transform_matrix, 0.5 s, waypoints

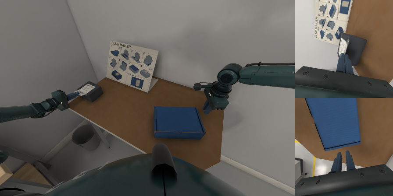R 471 -241 149, 4 1 -100, 100 8 4, 13. L 574 510 85, 89 -37 -26, -24 11 -96, 0. Base. Camera 110 8 574, 70 7 -71, 10 -99 0
right matrix: -0.082 0.996 0.036 0.471 0.997 0.082 0.008 -0.241 0.006 0.036 -0.999 0.149; gripper: 0.013
left matrix: -0.390 -0.240 0.889 0.574 -0.921 0.106 -0.375 0.510 -0.005 -0.965 -0.262 0.085; gripper: 0.000
base: 0.000 0.000 0.000

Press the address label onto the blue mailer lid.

right matrix: -0.082 0.996 0.036 0.471 0.997 0.082 0.008 -0.240 0.005 0.036 -0.999 0.149
left matrix: -0.367 -0.241 0.899 0.535 -0.930 0.098 -0.353 0.497 -0.003 -0.966 -0.260 0.154
